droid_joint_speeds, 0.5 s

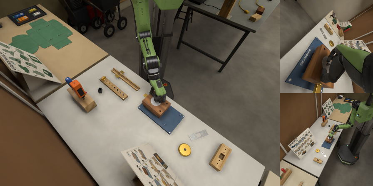R joints 0 -7 104 -64 -40, 497 -121 83, 18 -27 -95, 85 52 1, 17, tips 20 23 108, 18 64 105, 6 45 63, -10 43 56. Torso joints 872. Base. Camera 901 -270 806, -54 8 -84, 13 99 1

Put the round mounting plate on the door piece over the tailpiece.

[0.01, -0.01, 0.03, -0.04, 0.00, 0.85, -0.001, -0.019, 0.013, -0.003, 0.014, 0.010, 0.000, -0.002, 0.007, 0.000, -0.002, 0.007, 0.000, 0.000, 0.000, 0.002]
